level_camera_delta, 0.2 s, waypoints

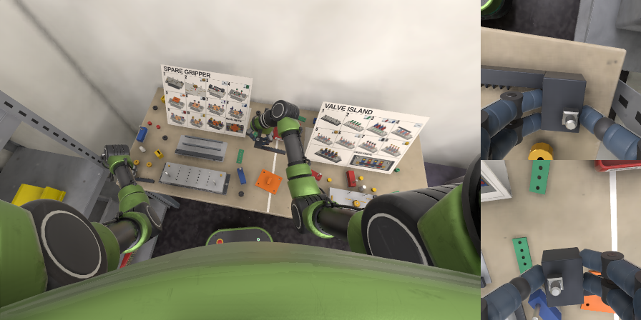R 83 824 451, -1 100 0, 97 1 -23, 27, tips 0 -21 144, 12 24 146, -12 24 146. L -530 940 339, 0 100 0, -99 0 13, 27, tips 0 23 144, 12 -22 146, -12 -21 146. Base. Head -4 67. Camera 965, 0 92 39, 100 0 0

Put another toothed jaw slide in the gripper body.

R500498500500500500485t500527488i500473490m500473489 L500463501500500500485t500469486i500523490m500526489 B500500500
